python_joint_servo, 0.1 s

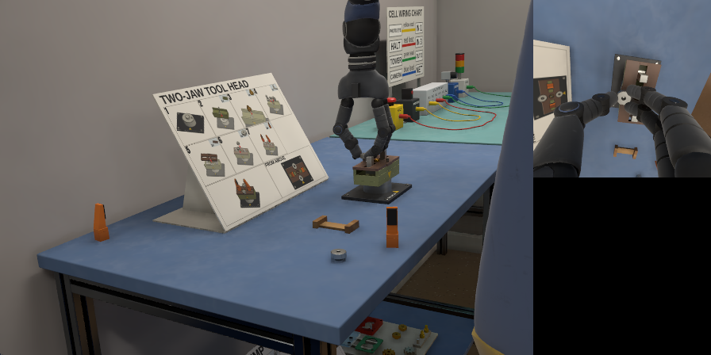R joints 124 33 -134 100 -61 23 -57, 804 -262 958, 0 0 -100, -87 -49 0, 11, tips 0 -18 176, 15 16 178, -15 15 178. Torso joints 631. Camera -172 577 1233, 83 -50 -25, -53 -85 -7
arm.servo_j([2.161, 0.573, -2.345, 1.747, -1.069, 0.400, -0.999])
arm.gripper.move(0.011)
arm.move_thumb(0.000, -0.018, 0.176)
arm.move_index(0.015, 0.016, 0.178)
arm.move_middle(-0.015, 0.015, 0.178)
torso.move(0.631)

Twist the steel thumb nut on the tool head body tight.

arm.servo_j([2.140, 0.590, -2.306, 1.742, -1.106, 0.387, -0.961])
arm.gripper.move(0.000)
arm.move_thumb(0.000, 0.005, 0.165)
arm.move_index(0.015, -0.002, 0.171)
arm.move_middle(-0.015, -0.002, 0.171)
